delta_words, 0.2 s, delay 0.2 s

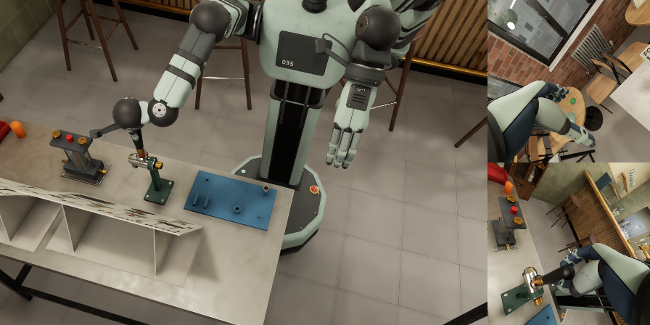R -253 837 669, -1 100 0, -22 0 98, 22, tips 9 20 104, 21 53 105, 7 58 106, -9 36 47. L 197 574 454, 0 100 0, 27 0 96, 81, tips 13 10 103, 18 -89 104, 3 -89 105, -11 -90 102. Base. Camera 1126, 4 82 57, 100 -4 0

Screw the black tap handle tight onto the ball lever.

R right 1 up 1 tipaway 0 open 6t500496500i500504500m501503500r500500500 L right 1 B500500500
